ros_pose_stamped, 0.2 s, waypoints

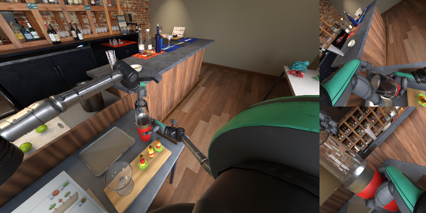R 496 -235 106, 37 92 -13, 93 -38 0, 75, tips 15 5 124, 20 97 126, 4 93 126, -12 93 122, -28 92 108. L 489 -247 305, -1 1 -100, -76 65 1, 96, tips 15 12 123, 21 -106 124, 4 -106 125, -13 -107 122, -28 -104 102. Base. Head -36 39. Camera 69 -50 649, 63 -45 -64, -59 -81 0
right_pose: {position: {x: 0.4959, y: -0.2352, z: 0.1063}, orientation: {x: -0.623, y: -0.420, z: -0.548, w: 0.368}}
right_gripper: {position: 0.0748}
right_thumb: {thumb_x: 0.0147, thumb_y: 0.0050, thumb_z: 0.1242}
right_index: {index_x: 0.0203, index_y: 0.0967, index_z: 0.1255}
right_middle: {middle_x: 0.0040, middle_y: 0.0930, middle_z: 0.1255}
right_ring: {ring_x: -0.0121, ring_y: 0.0926, ring_z: 0.1215}
right_little: {little_x: -0.0280, little_y: 0.0924, little_z: 0.1081}
left_pose: {position: {x: 0.4888, y: -0.2470, z: 0.3052}, orientation: {x: 0.421, y: -0.907, z: -0.004, w: 0.002}}
left_gripper: {position: 0.0960}
left_thumb: {thumb_x: 0.0151, thumb_y: 0.0120, thumb_z: 0.1231}
left_index: {index_x: 0.0211, index_y: -0.1057, index_z: 0.1242}
left_middle: {middle_x: 0.0040, middle_y: -0.1062, middle_z: 0.1253}
left_ring: {ring_x: -0.0125, ring_y: -0.1069, ring_z: 0.1215}
left_little: {little_x: -0.0281, little_y: -0.1044, little_z: 0.1022}
base: {forward: 0.0000, left: 0.0000, turn_left: 0.000}
head: {pan: -0.627, tilt: 0.688}

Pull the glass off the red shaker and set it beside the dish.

right_pose: {position: {x: 0.4960, y: -0.2354, z: 0.1062}, orientation: {x: -0.623, y: -0.420, z: -0.548, w: 0.368}}
right_gripper: {position: 0.0598}
right_thumb: {thumb_x: 0.0162, thumb_y: 0.0420, thumb_z: 0.1183}
right_index: {index_x: 0.0202, index_y: 0.0846, index_z: 0.1274}
right_middle: {middle_x: 0.0039, middle_y: 0.0799, middle_z: 0.1247}
right_ring: {ring_x: -0.0121, ring_y: 0.0870, ring_z: 0.1216}
right_little: {little_x: -0.0280, little_y: 0.0925, little_z: 0.1084}
left_pose: {position: {x: 0.4899, y: -0.2462, z: 0.2859}, orientation: {x: 0.421, y: -0.907, z: -0.004, w: 0.001}}
head: {pan: -0.624, tilt: 0.688}
